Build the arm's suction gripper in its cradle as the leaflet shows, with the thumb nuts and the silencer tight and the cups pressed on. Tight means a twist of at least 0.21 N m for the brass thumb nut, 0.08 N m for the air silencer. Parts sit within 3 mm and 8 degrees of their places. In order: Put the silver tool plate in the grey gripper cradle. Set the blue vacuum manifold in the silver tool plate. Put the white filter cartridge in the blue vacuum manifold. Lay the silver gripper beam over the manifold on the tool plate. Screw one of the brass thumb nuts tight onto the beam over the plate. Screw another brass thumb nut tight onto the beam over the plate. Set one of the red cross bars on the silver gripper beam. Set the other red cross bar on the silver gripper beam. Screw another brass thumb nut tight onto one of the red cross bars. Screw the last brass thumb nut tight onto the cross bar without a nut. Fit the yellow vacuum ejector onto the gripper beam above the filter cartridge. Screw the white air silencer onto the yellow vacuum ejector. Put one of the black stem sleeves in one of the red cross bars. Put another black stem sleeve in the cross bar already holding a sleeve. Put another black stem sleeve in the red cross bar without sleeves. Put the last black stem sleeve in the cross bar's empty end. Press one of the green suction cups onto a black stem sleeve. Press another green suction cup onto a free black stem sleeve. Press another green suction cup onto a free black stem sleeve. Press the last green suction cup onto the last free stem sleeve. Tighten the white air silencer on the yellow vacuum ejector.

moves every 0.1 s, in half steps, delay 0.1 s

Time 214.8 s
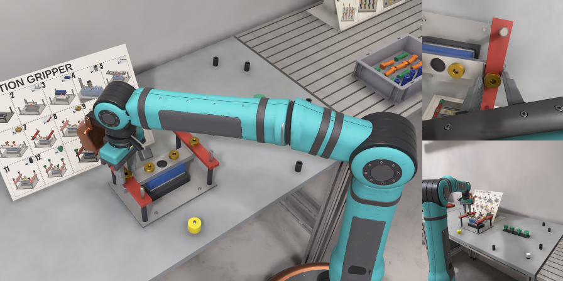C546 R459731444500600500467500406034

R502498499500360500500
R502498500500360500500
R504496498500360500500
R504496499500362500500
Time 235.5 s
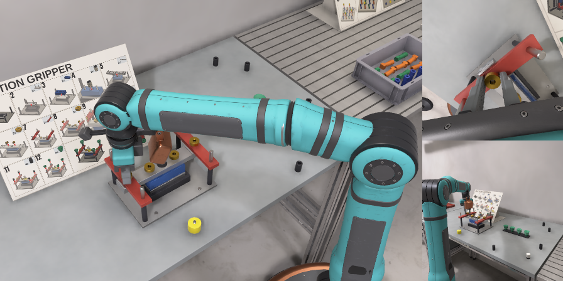C546 R460732444500600500494500600027

hold
hold
hold
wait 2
R502496500500502500511
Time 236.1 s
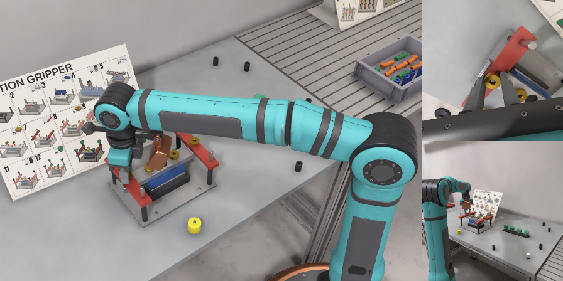C546 R459732444500600500508500600027

hold
hold
R504498500
hold
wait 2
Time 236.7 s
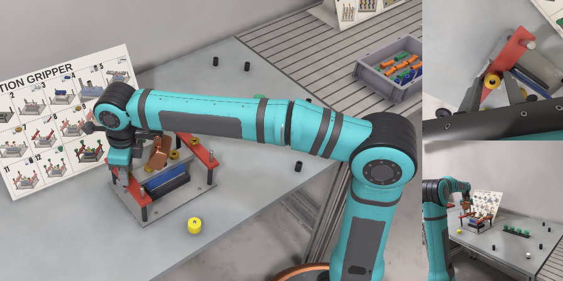C546 R460732444500600500509500600038

R504474500
R510450495
R533426485500498502500
R560422473500496500500
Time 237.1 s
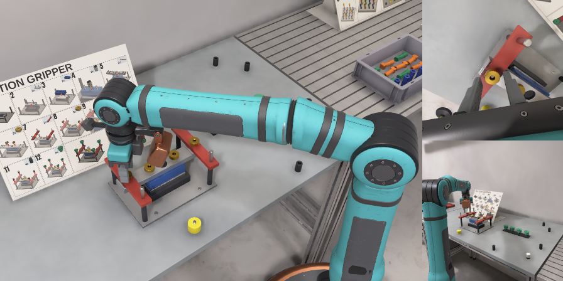C546 R460727444500600500509500600038

R589438458500494500500
R606470451500494500500
R609512450500494500500
R605548451500494500486
